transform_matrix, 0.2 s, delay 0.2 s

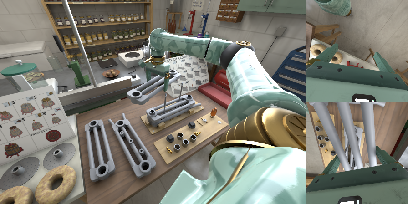R 492 -459 245, -1 1 -100, 100 6 -1, 101. L 299 398 290, -1 -1 -100, -1 100 -1, 110. Base. Head -46 40. Camera 139 -63 579, 53 -55 -65, -72 -69 0
right matrix: -0.061 0.998 -0.006 0.492 0.998 0.061 0.009 -0.459 0.010 -0.006 -1.000 0.245; gripper: 0.101
left matrix: -1.000 -0.008 -0.007 0.299 -0.008 1.000 -0.005 0.398 0.007 -0.005 -1.000 0.290; gripper: 0.110
base: 0.000 0.000 0.000
head: -0.804 0.704

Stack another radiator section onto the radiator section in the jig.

right matrix: 0.182 0.983 -0.003 0.455 0.983 -0.182 0.006 -0.528 0.005 -0.004 -1.000 0.286; gripper: 0.085
left matrix: -1.000 -0.008 -0.005 0.298 -0.008 1.000 -0.006 0.399 0.005 -0.006 -1.000 0.289
